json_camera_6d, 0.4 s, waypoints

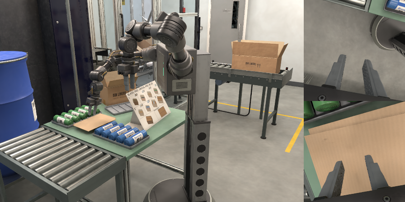R -449 92 2018, -22 95 24, 59 -7 80, 37. L -110 -68 1335, 2 95 32, 58 -27 76, 30. Base. Camera 826, -2 -95 -32
{"right": {"position": [-0.449, 0.092, 2.018], "rotation": [-0.777, -0.317, 0.544, 0.591, -0.068, 0.804], "gripper": 0.037}, "left": {"position": [-0.110, -0.068, 1.335], "rotation": [-0.812, -0.172, 0.558, 0.584, -0.274, 0.764], "gripper": 0.030}, "base": [0.000, 0.000, 0.000]}

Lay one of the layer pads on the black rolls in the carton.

{"right": {"position": [-0.443, 0.137, 2.026], "rotation": [-0.787, -0.342, 0.514, 0.605, -0.261, 0.752], "gripper": 0.037}, "left": {"position": [-0.110, -0.068, 1.335], "rotation": [-0.812, -0.173, 0.558, 0.584, -0.275, 0.764], "gripper": 0.030}, "base": [0.000, 0.000, 0.000]}
